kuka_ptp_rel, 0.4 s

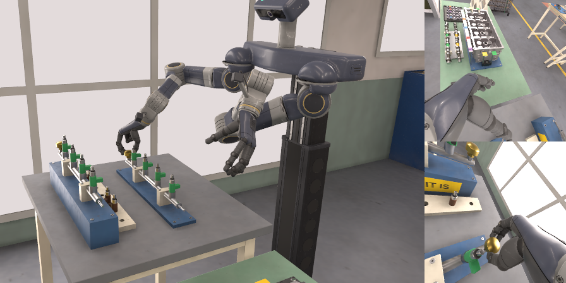R joints 60 85 -103 104 45 -83 100, 496 -329 92, 0 0 -100, 67 -75 0, 28, tips 13 25 124, 24 68 125, 6 67 125, -10 43 56, -22 42 51. L joints -46 67 56 124 -62 -97 49, 475 268 273, 66 -31 -68, -6 -93 36, 96, tips 15 12 123, 21 -106 124, 4 -106 125, -13 -107 122, -28 -104 102. Torso joints 638. Base. Camera 1065 1146 647, -52 -80 -31, -85 53 4

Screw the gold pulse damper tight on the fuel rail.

R: PTP_REL {A1 -16.26, A2 0.53, A3 1.55, A4 -20.06, A5 17.94, A6 -21.46, A7 36.42}
R: GRIP(12.4)
R: SET_thumb({thumb_x 1.0, thumb_y 0.9, thumb_z 0.1})
R: SET_ring({ring_x -0.9, ring_y 0.7, ring_z 0.1})
L: PTP_REL {A1 -0.12, A2 -0.15, A3 0.06, A4 0.08, A5 0.06, A6 0.05, A7 0.09}
